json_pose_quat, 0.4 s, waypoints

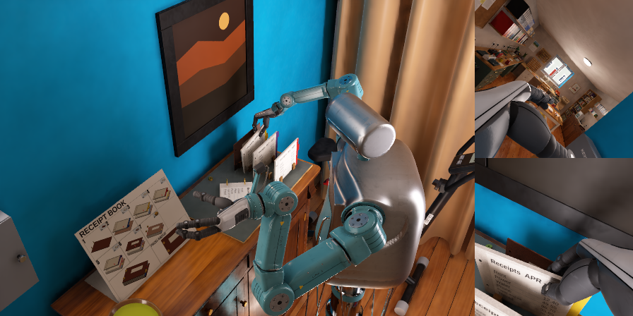R 402 -609 167, 18 29 -94, 89 -46 3, 1, tips 15 38 124, 24 54 125, 4 55 125. L 465 407 611, 99 -11 0, -11 -99 0, 96, tips 15 12 123, 21 -106 124, 4 -106 125. Base. Camera 229 1176 1339, 12 -80 -59, -99 -13 -3
{"right": {"position": [0.402, -0.609, 0.167], "rotation": [0.076, -0.839, -0.516, -0.157], "gripper": 0.001, "thumb": [0.015, 0.038, 0.124], "index": [0.024, 0.054, 0.125], "middle": [0.004, 0.055, 0.125]}, "left": {"position": [0.465, 0.407, 0.611], "rotation": [0.041, 0.706, -0.040, 0.706], "gripper": 0.096, "thumb": [0.015, 0.012, 0.123], "index": [0.021, -0.106, 0.124], "middle": [0.004, -0.106, 0.125]}, "base": [0.000, 0.000, 0.000]}

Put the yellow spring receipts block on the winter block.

{"right": {"position": [0.423, -0.548, 0.224], "rotation": [0.004, -0.835, -0.548, -0.049], "gripper": 0.000, "thumb": [0.019, 0.066, 0.111], "index": [0.019, 0.036, 0.116], "middle": [0.005, 0.046, 0.120]}, "left": {"position": [0.465, 0.408, 0.611]}, "base": [0.000, -0.001, -0.001]}
